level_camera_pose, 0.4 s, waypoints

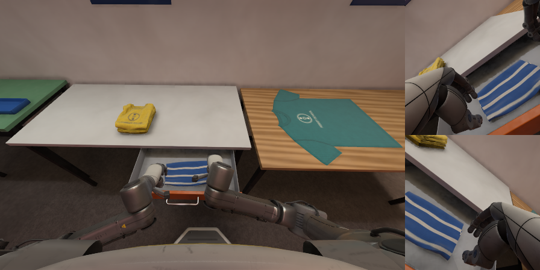R 43 635 298, 0 100 0, 0 0 100, 37, tips 14 24 134, 25 77 135, 7 77 135, -12 78 132. L -187 639 261, 0 100 10, 0 10 -100, 34, tips 14 -26 134, 25 -75 135, 7 -76 135, -11 -76 131. Base. Head 0 50. Camera 1502, 0 77 64, 100 0 0
R511659324500600500500500600037t500500500i500500500m500500500r500500500 L453660315500600510500510400034t500500500i500500500m500500500r500500500 B500500500 E500500

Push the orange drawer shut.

R517657325500600500500500600039t500499500i500501500r500501500 L457660305500598522500522402030t500497499m500501500
